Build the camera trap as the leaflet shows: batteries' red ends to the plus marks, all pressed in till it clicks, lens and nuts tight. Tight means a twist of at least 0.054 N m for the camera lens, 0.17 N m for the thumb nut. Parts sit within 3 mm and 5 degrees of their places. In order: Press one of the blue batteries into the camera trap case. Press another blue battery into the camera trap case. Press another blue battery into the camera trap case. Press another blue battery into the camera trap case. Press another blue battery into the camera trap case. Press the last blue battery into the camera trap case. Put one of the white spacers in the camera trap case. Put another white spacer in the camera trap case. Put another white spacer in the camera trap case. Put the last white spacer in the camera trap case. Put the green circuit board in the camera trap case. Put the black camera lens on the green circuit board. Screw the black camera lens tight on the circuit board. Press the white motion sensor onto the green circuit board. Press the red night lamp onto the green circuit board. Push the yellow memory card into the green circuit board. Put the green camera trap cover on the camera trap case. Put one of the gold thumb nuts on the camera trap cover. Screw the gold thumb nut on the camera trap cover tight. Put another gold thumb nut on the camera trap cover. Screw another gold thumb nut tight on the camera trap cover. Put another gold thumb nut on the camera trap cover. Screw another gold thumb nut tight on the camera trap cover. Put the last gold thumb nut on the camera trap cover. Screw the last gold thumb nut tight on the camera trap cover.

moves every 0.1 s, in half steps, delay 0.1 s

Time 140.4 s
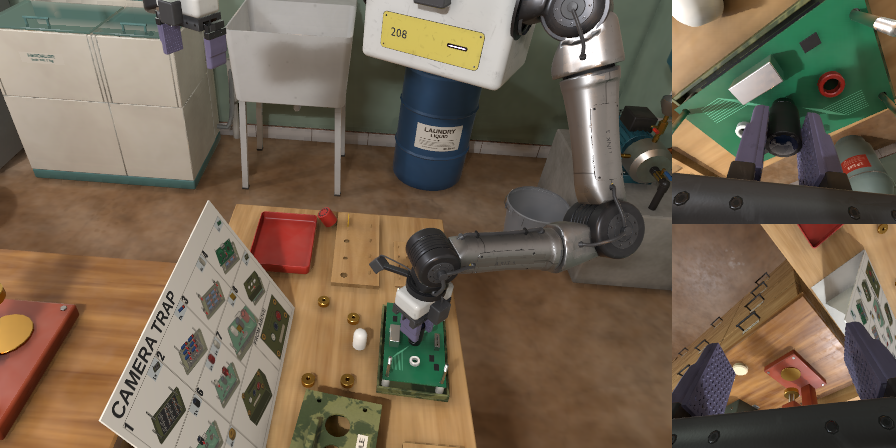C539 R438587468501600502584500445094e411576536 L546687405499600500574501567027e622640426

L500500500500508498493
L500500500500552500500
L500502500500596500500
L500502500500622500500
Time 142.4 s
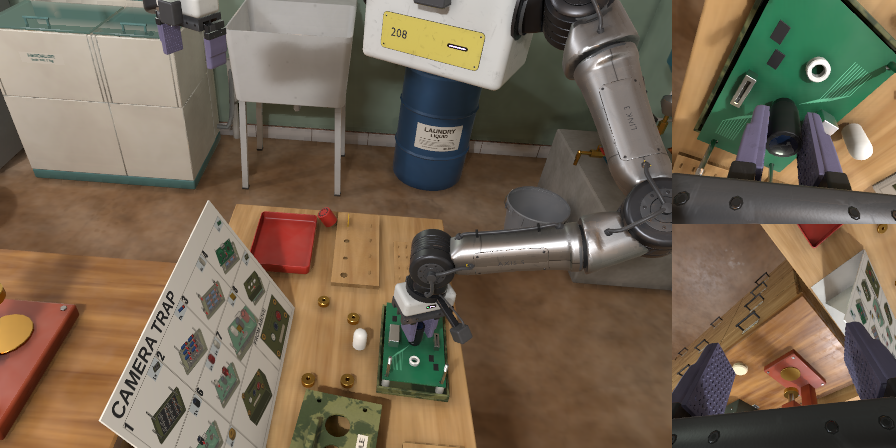C539 R438587468501600502584500445094e411576536 L540687402501600500400501492027e618609394

L502504504502626500500
L502504504502626500500
L502502504500628500500e480466480
L502502504500628500500
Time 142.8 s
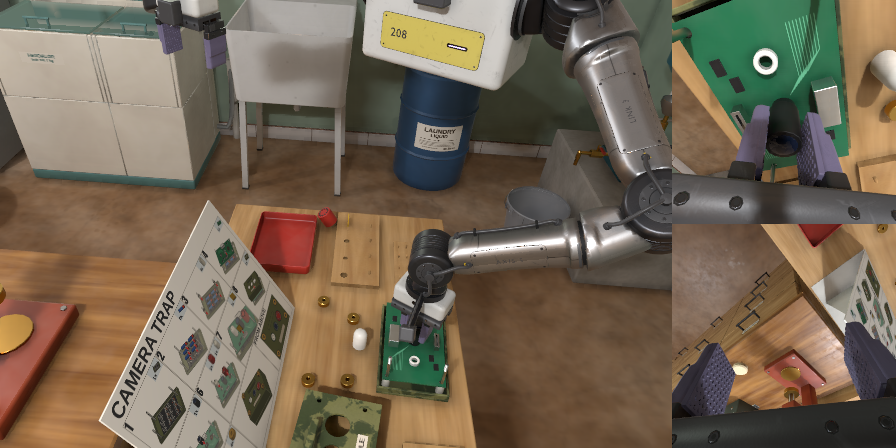C539 R438587468501600502584500445094e411576536 L541687405500600499432500573027e615602390

L502502504500620500514
L502502504500576500508
L502502502500530500500
hold
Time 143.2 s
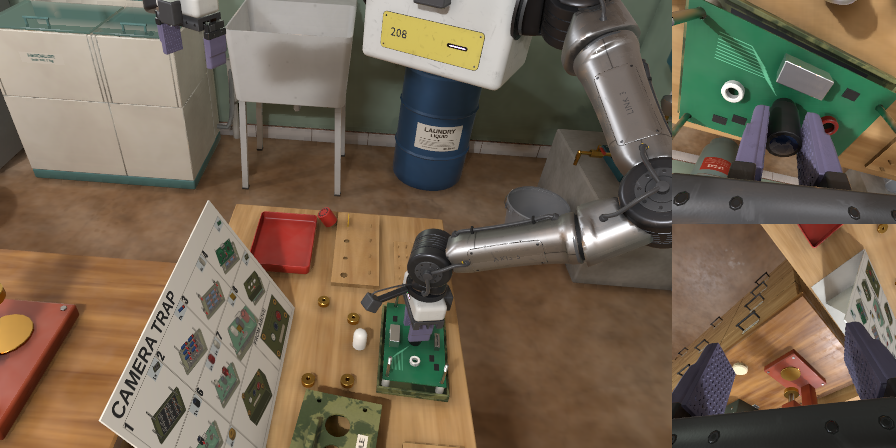C539 R438587468501600502584500445094e411576536 L543687406500600499493501600027e612598388

L502502502
hold
L498498500500500500500
hold
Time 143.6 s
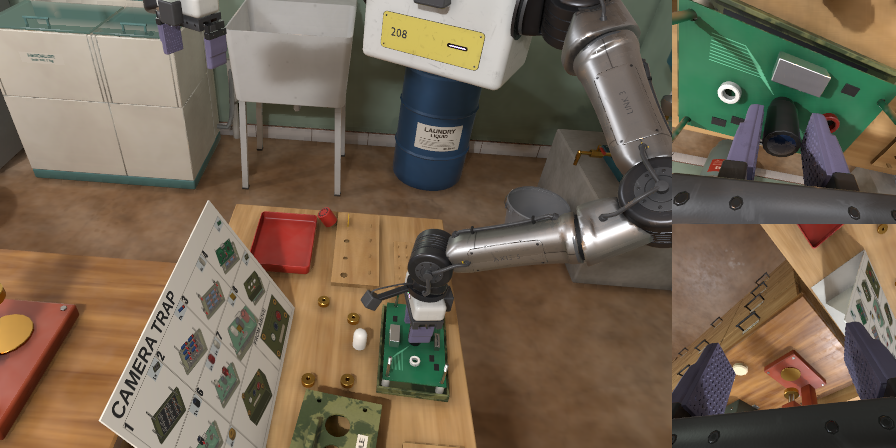C539 R438587468501600502584500445094e411576536 L543687406500600499493501600035e612598388

L500500500
hold
hold
L500500500500450500500
L500500500500400500500
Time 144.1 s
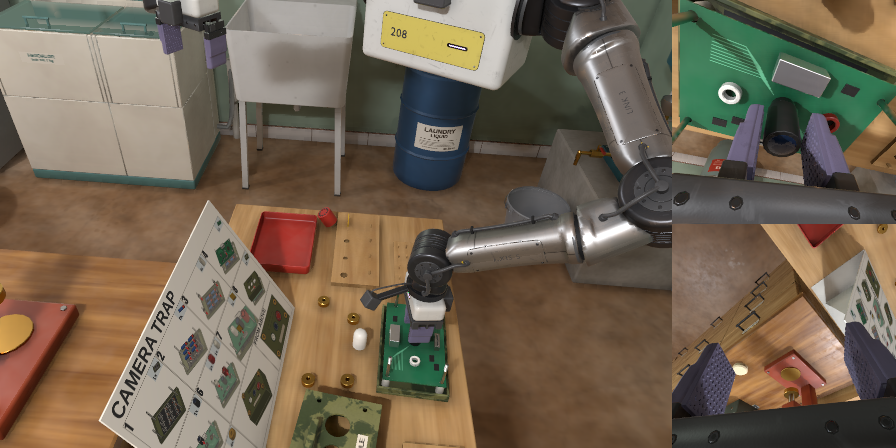C539 R438587468501600502584500445094e411576536 L543687406500600499482500598035e613599388

L500502500500374500500
L500500500500374500500
L498500500500374500500
L498500500500374500500
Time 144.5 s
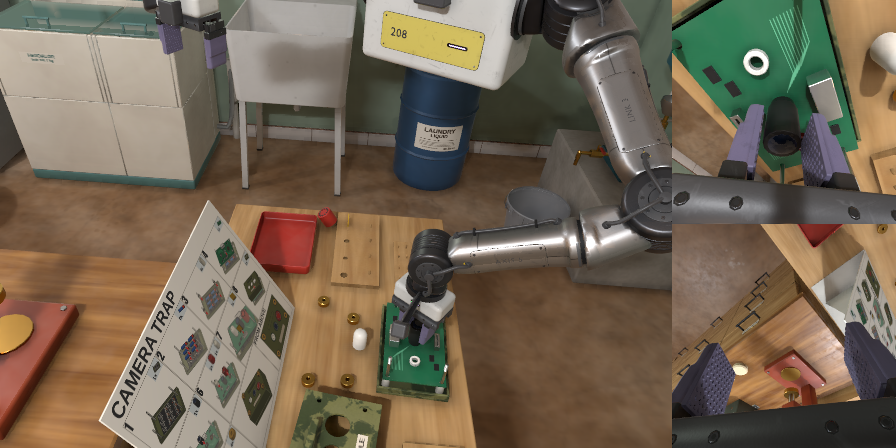C539 R438587468501600502584500445094e411576536 L540687404500600500412500548035e617606392

L500500500500372500500
L500500500500372500500e512526518
L500500500500374500500
L500500500500374500500
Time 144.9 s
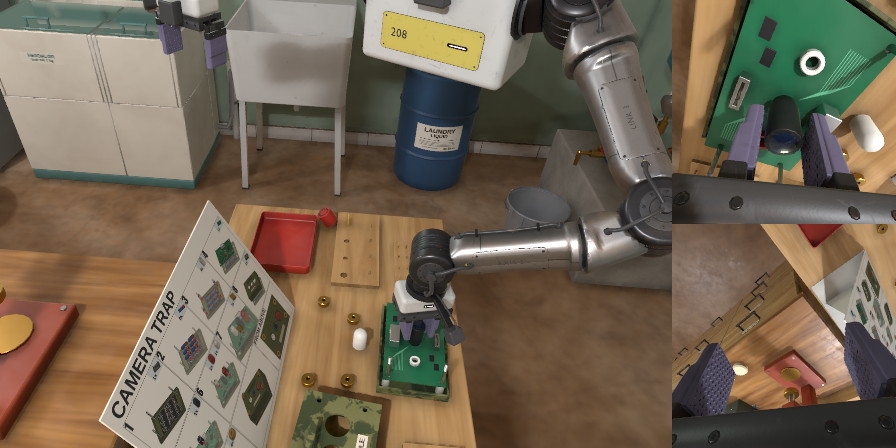C539 R438587468501600502584500445094e411576536 L540687401500600500408500461035e620612396

L502500502500374500500
L502502500500372500500
L500500500500372500500
L498500500500372500500
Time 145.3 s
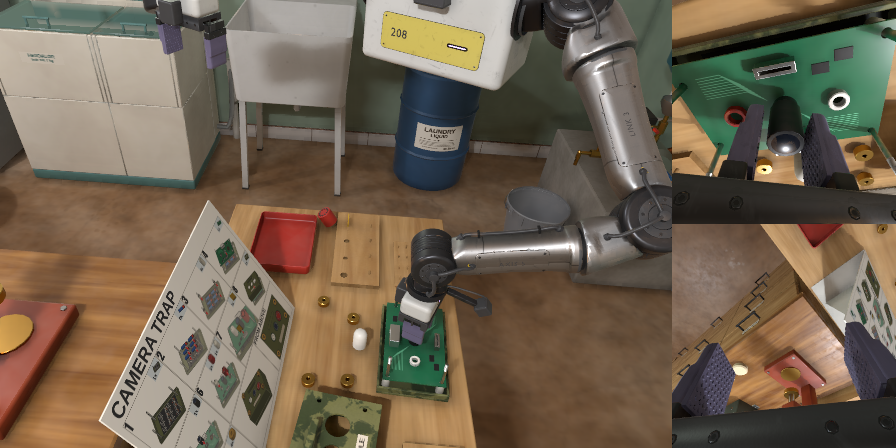C539 R438587468501600502584500445094e411576536 L543687400500600501473501404035e622618402

L498500502500374500500
L500500500500374500500e505528529
L502500500500374500500
L502500498500374500500
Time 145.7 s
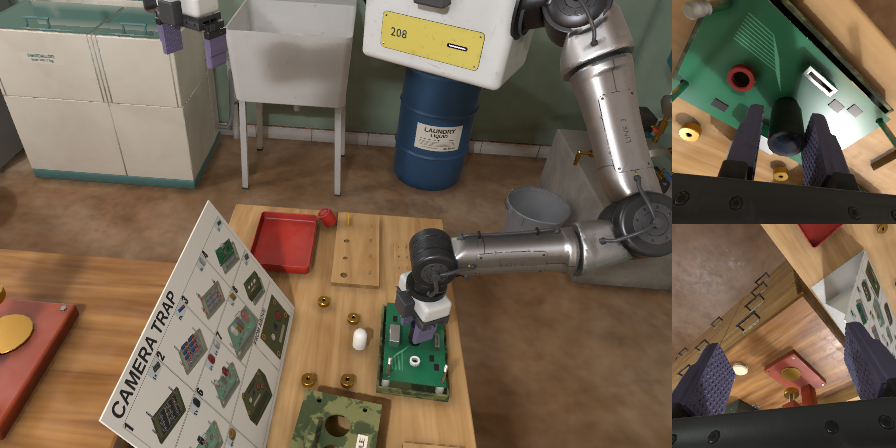C539 R438587468501600502583500445094e411576537 L546687400499600500558501419035e624625408

L502502502500374500500
L500500500500372498500
L498500500500374500500e495536540
L500502500500374500491
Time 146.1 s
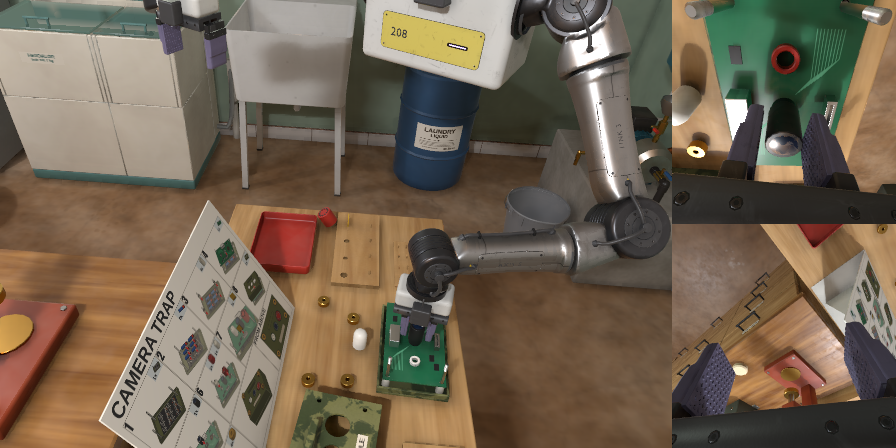C539 R438587468501600502584500445094e411576537 L547687403500600500600500495035e624632416

L500502500500374500500
L500500500500382500486
L500500500498422500500
hold
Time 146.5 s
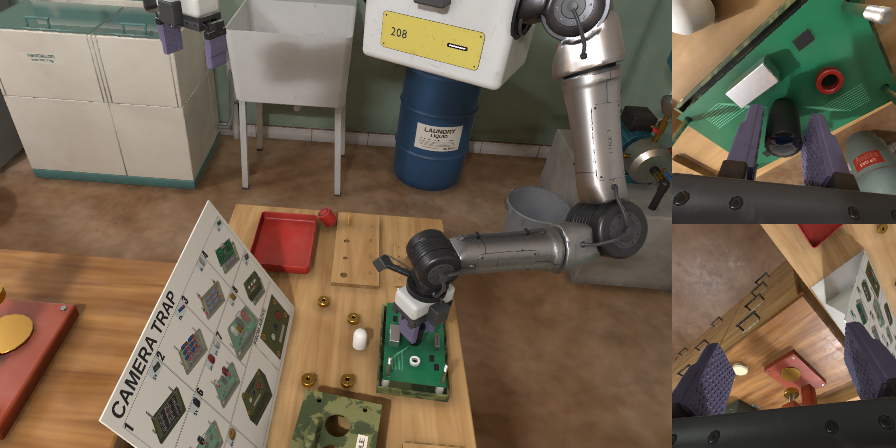C539 R438587468501600502584500445094e411576536 L546687405499600500575500566035e622640426

hold
hold
hold
hold
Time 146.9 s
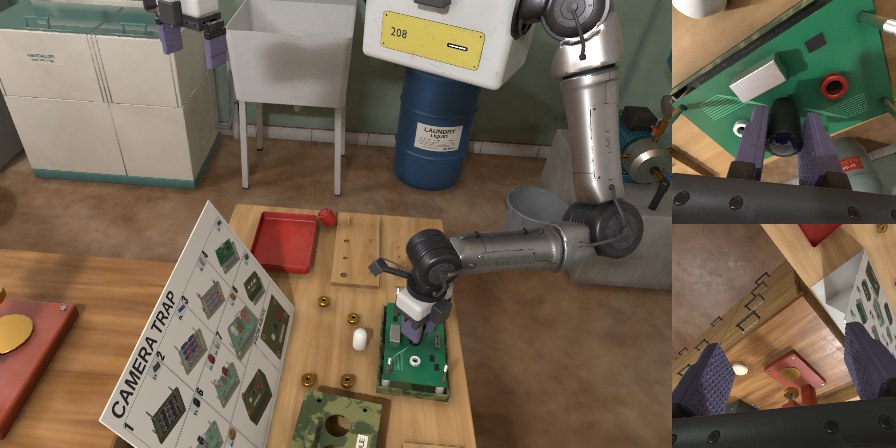C539 R438587468501600502584500445094e411576536 L546687405500600499574501567027e622640426

hold
L500500502502508500492
L498500500500550500500e505480472
L498500500500596500500
L500500500502620500500
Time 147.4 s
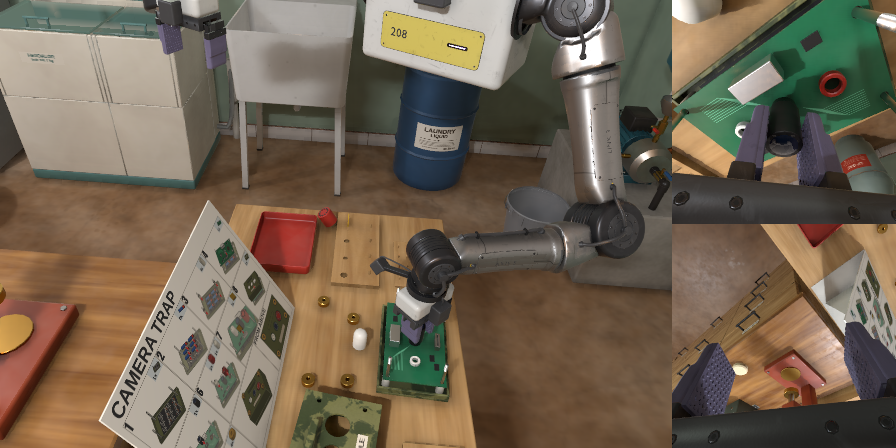C539 R438587468501600502584500445094e411576537 L546687405500600499587501549027e623636421

L500500500500624500500
L500500502500626500500
L500502502500626500500
L500502502500628500500e499460456
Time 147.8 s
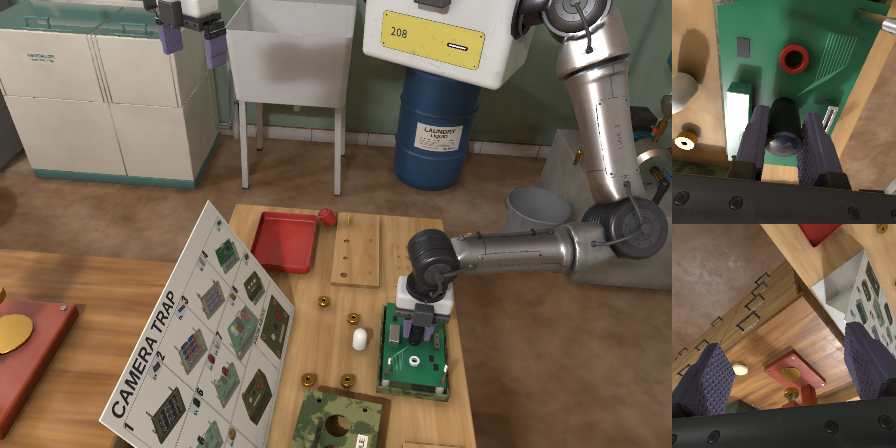C539 R438587468501600502584500445094e411576537 L547687402500600500593500464027e624629412

L500502502500628500500
L500500500500626500500
L500500500500626500500
L500500500500628500500
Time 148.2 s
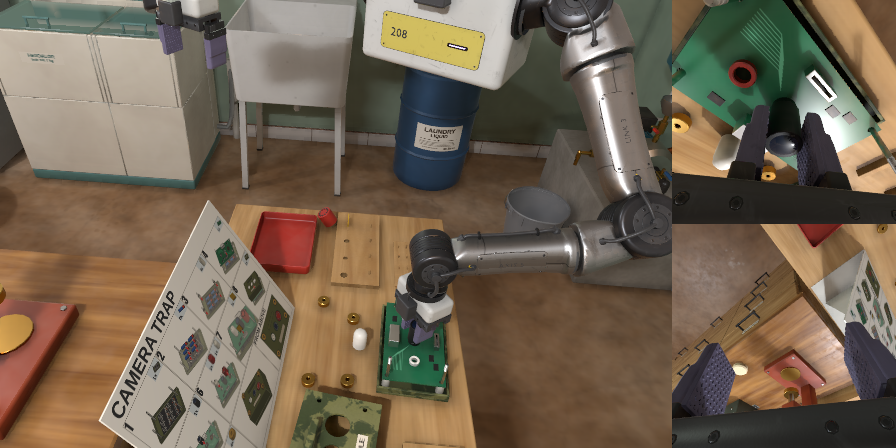C539 R438587468501600502584500445094e411576536 L545687400500600500540501408027e623623406

L500500500500628500500
L500500500500626500500
L500500502500626500500
L500500502500626500500e487466472
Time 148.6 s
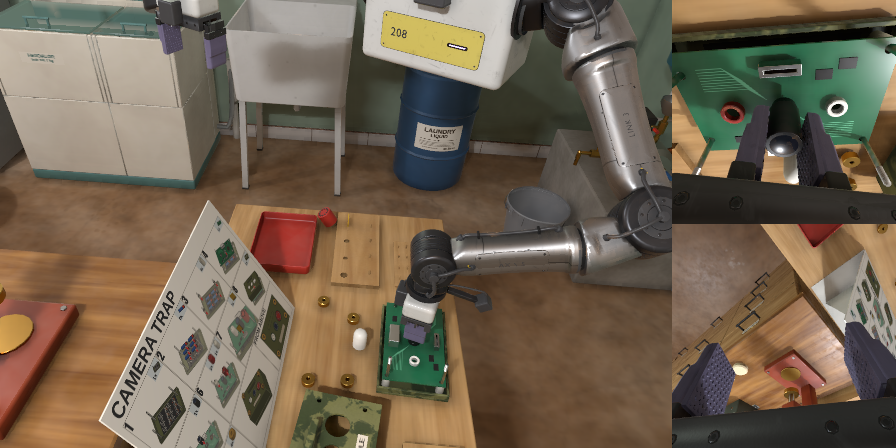C539 R438587468501600502584500445094e411576536 L542687400500600501444501417027e621615399

L500500502500628500500
L500500502500628500500
L500500502500626500500
L500500502500626500500
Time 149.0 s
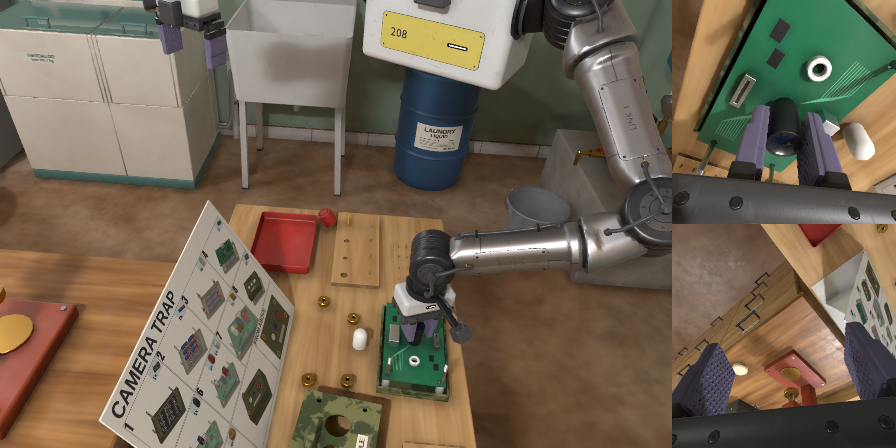C539 R438587468501600502584500445094e411576536 L540687402501600500402501482027e619610395

L502500502500628500500
L502500502500628500500
L502500502500628500500
L500500504500626500500e476466479
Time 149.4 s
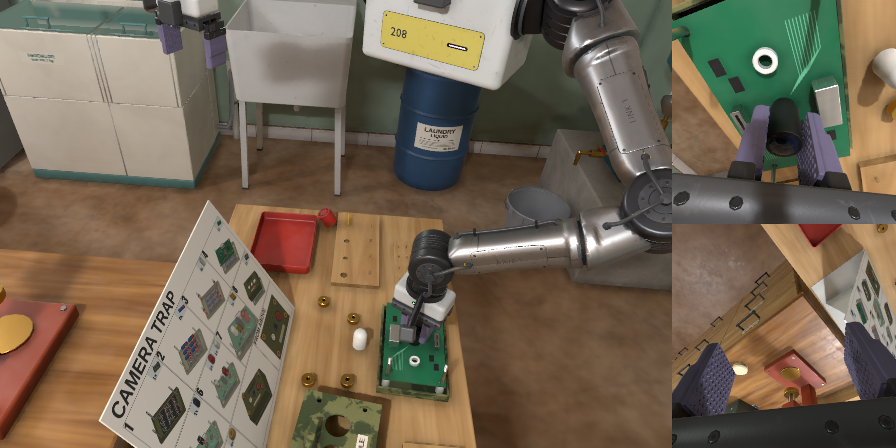C539 R438587468501600502584500445094e411576536 L541687405500600499432501573027e615603390

L500500504500618500514
L500500504500576500508
L500500502502532500500
hold
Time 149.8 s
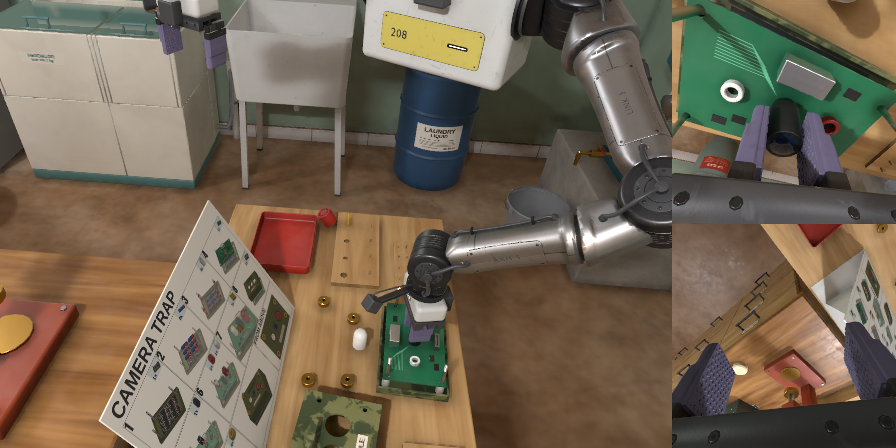C539 R438587468501600502584500445094e411576536 L543688406500600499493501600027e612598388

L500500502
hold
hold
hold
L500502500498452500500
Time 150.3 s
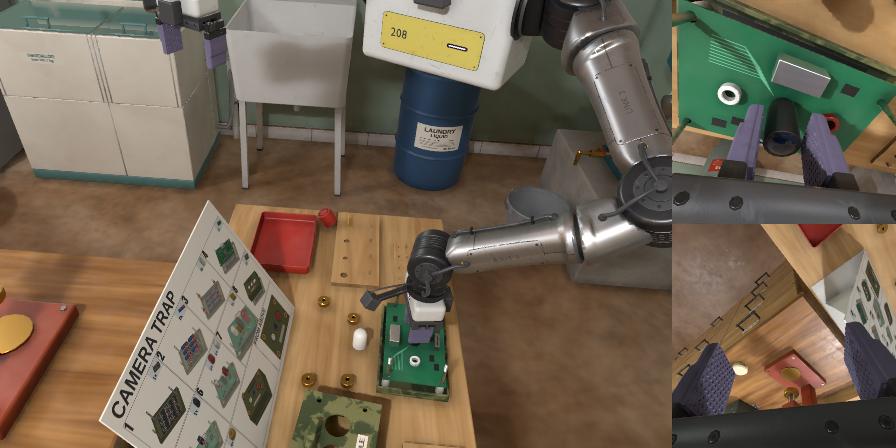C539 R438587468501600502584500445094e411576536 L543687406500600500494500600035e612598388

L500502500498406500500
L502500502500382500500
L502500500500382500500
L500500500500382500500
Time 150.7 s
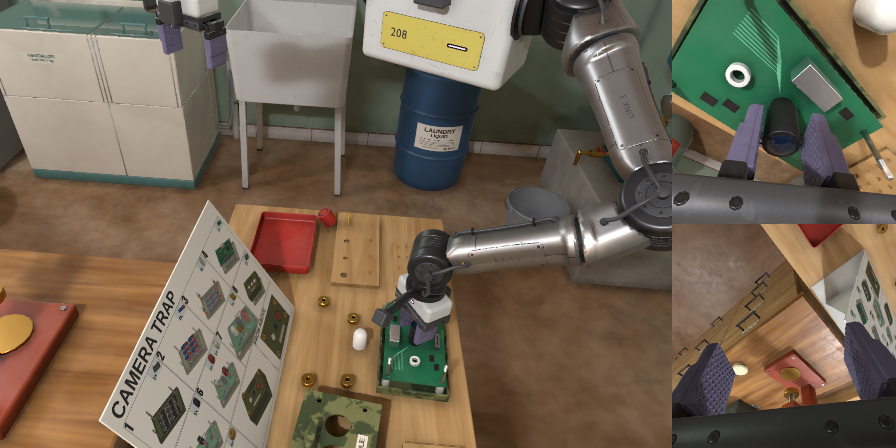C539 R438587468501600502584500445094e411576536 L541688406500600500436500577035e616604391

L498500500500382500500
L498498500500382500500
L500500500500382500500
L500500500500382500500
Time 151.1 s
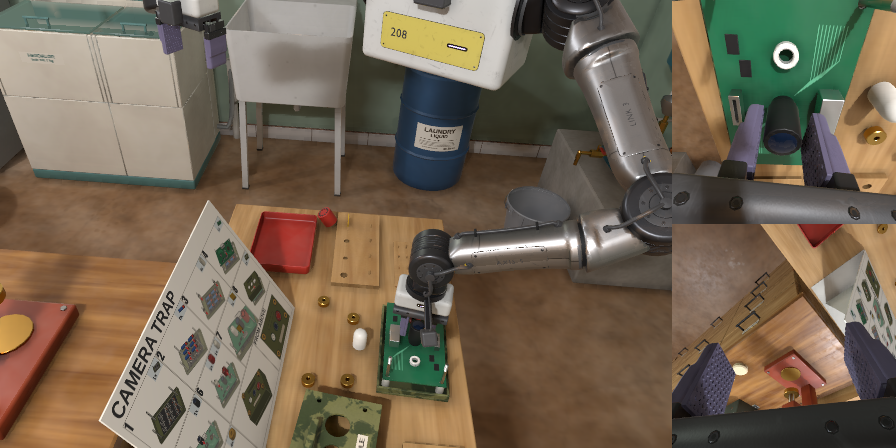C539 R438587468501600502584500445094e411576536 L540687403500600500400500504035e619610395

L500502500500380500500e510524519
L498500500500380500500
L498500500500382500500
L500500500500382500500
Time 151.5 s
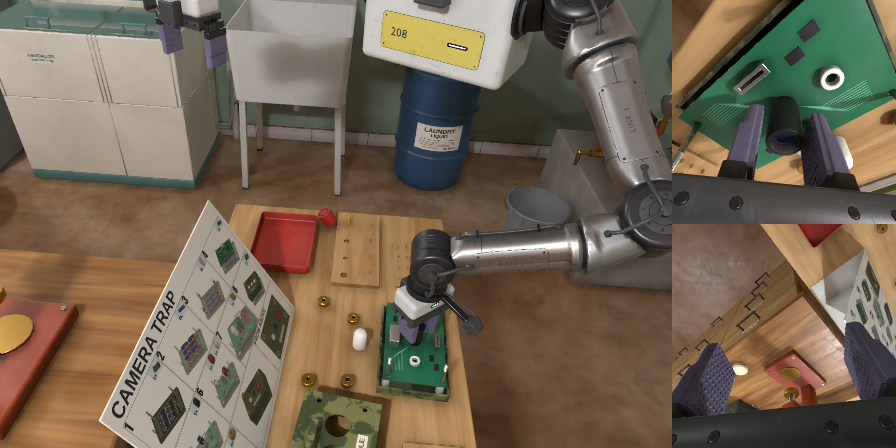C539 R438587468501600502583500445094e411576537 L541687400500600500431500428035e621615399

L502500500500382500500
L500500500500380500500
L498500500500382500500
L500500500500382498500e503528525
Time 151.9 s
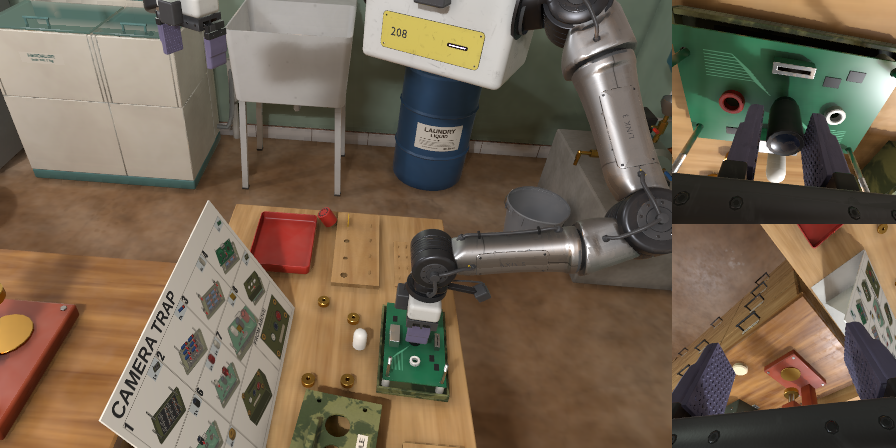C539 R438587468501600502584500445094e411576537 L544687400500600501507501400035e623622405

L500500500500382498500
L500500500500382500500
L500500502500382500500
L500500502500382500500
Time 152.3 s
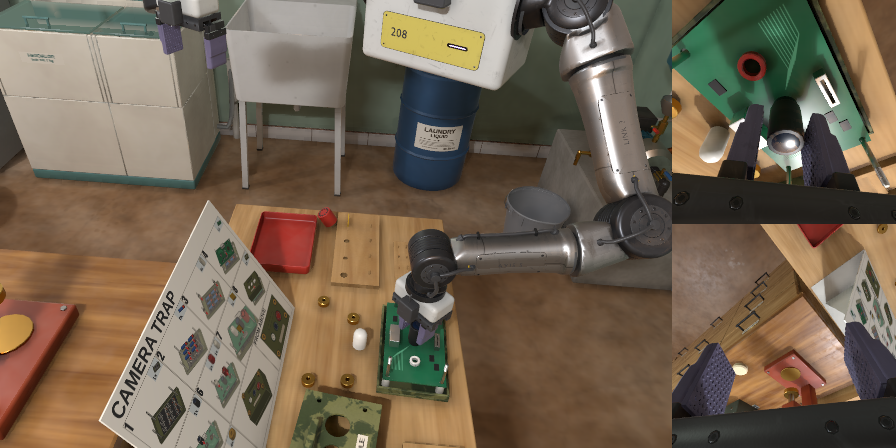C539 R438587468501600502584500445094e411576536 L546687401500600501579501438035e624628411

L498500502500380500493
L498500500498380500500e497534540
L500500500498390500488
L500500500500428500500
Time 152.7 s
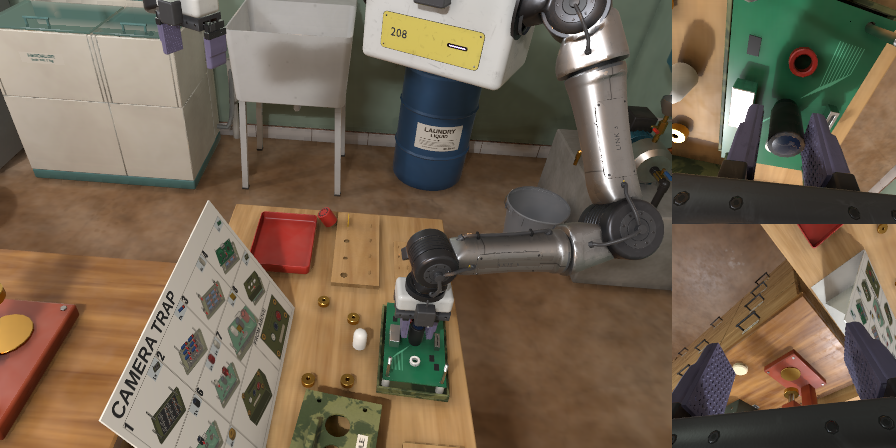C539 R438587468501600502584500445094e411576536 L547687404500600500598500518028e623635419

hold
L500500500500496500500
L500500500500510500495
L500500500500550500500
